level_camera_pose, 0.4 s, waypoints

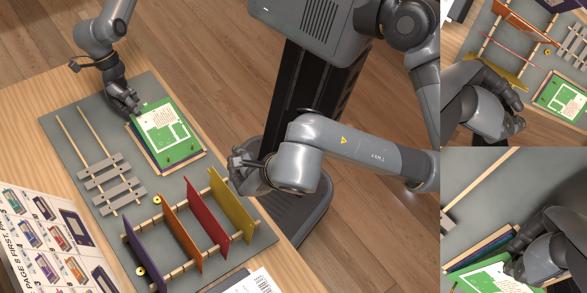R -152 1030 787, 71 31 -63, -21 95 23, 0, tips 16 39 123, 24 55 125, 6 54 124, -14 43 57. L 86 834 537, -30 36 88, 5 -92 39, 5, tips 17 -36 124, 24 -58 124, 6 -58 124, -14 -58 121. Camera 1091, 5 83 56, 100 -6 0
R462757447571531437479595523000t500500500i500500500m500500500r500500500 L521708384470536588505408539005t500500500i500500500m500500500r500500500

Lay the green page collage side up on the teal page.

R462757447571531437479595523014t501493500i501509499m500508500r500499504 Lt501499500i500501500
